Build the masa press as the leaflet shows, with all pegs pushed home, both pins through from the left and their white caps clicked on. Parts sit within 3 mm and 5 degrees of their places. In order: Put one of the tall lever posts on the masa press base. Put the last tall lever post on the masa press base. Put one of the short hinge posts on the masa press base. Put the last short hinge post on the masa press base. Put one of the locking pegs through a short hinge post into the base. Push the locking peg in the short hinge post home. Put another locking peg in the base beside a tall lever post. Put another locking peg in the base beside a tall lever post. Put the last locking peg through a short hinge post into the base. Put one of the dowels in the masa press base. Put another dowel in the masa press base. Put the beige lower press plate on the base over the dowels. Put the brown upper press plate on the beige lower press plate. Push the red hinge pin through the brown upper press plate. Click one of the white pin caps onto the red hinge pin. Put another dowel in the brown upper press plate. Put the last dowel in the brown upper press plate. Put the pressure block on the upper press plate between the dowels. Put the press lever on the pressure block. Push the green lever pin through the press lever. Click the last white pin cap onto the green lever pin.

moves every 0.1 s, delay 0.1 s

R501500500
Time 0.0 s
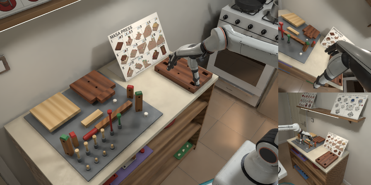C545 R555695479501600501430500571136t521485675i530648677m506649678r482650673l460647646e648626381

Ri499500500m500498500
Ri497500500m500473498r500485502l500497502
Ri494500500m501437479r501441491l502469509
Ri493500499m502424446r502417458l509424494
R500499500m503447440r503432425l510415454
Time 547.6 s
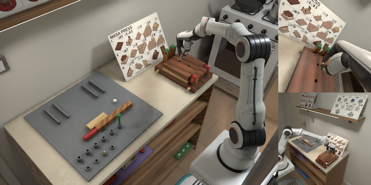C545 R568733568501600500450501587000t521552676i523578678m509564589r486560580l469559573e607635447

hold
hold
hold
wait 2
R499499498
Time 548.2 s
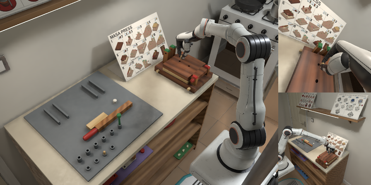C545 R568733568501600501450500587000t521552676i523578678m509564589r486560580l469559573e607634446

R499499497
hold
R500498499t504522493r499501499
hold
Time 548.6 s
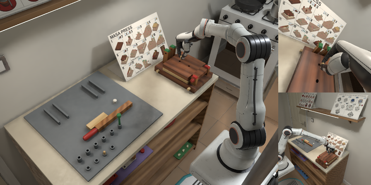C545 R568733568501600501450500587000t521552676i523578678m509564589r486560580l469559573e607634446

R500499499
R499501499500500501500
R498502499499500502500
R498503499
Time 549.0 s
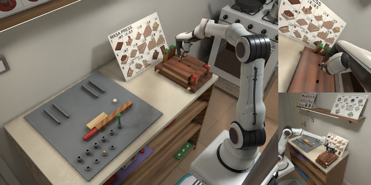C545 R567733567500600500450500587000t522552676i523578678m509564589r485561579l469560573e607634447

R498503499
R498503499500500501500
R499502499
hold
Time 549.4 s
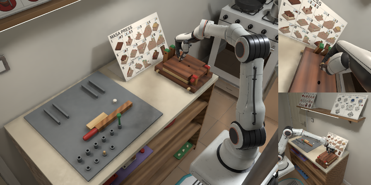C545 R566735568499600500450500587000t522552676i523578678m509564589r485561579l469560573e607635447

hold
R501500499
hold
R501501498
hold
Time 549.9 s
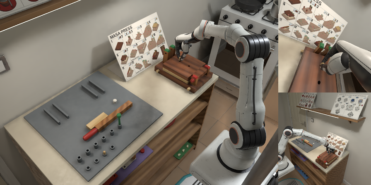C545 R566735568499600500450500587000t522552676i523578678m509564589r485561579l469560573e607635447

hold
R501500499
R501502499
R501503499
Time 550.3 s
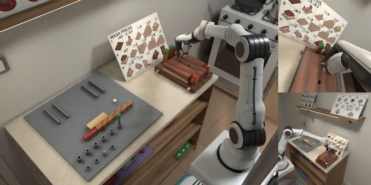C545 R566736567499600500450500587000t522552676i523578678m509564589r485561579l469560573e607635448

R501503499
R501503499
R500503499
hold
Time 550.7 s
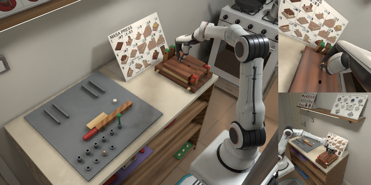C545 R567738567499600499450500587000t522552676i523578678m509564589r485561579l469560573e607635448

hold
Rt503517495i503483494
Rt501506498i501494498
Rt500499500i500501500
Rt500499500i500501500
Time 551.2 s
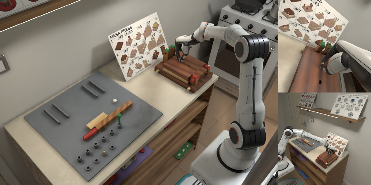C545 R567738567499600500450500587000t522551677i523579679m509564589r485561579l469560573e607635448

Rt500499500i500502500
Rt500498500i499502500
Rt500496500i499506500m500499502r500499502l500499502
Ri499507499m500500503r501496504l500500504
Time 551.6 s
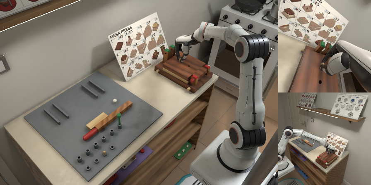C545 R566738567499600500450500587002t521548677i523581678m509564589r485561579l469560573e607635448

Rt500498500i499507500m500498510r500498508l500498505
Rt500501500i500502500m500499506r500499506l501497508
Rm500499509r500500504
Ri500498500m500500507r500500503l501498504
